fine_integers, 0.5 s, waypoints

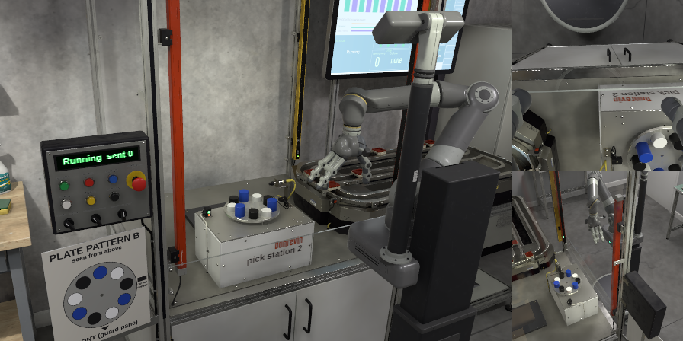R 303 75 1195, 1 0 -100, 7 100 0, 140, tips 0 -83 175, 30 125 157, 0 80 178, -30 124 157. Base. Camera -949 1052 1833, 83 -42 -36, -44 -90 3
30311,7487,119452,1119,31336,62,13987,0,-8291,17544,3034,12461,15712,0,8026,17792,-3034,12422,15698,0,0,0

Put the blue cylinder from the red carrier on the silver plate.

30034,7381,119538,1074,31395,-8,14060,0,-8314,17533,3034,12459,15727,0,8079,17774,-3034,12373,15744,0,-1,12
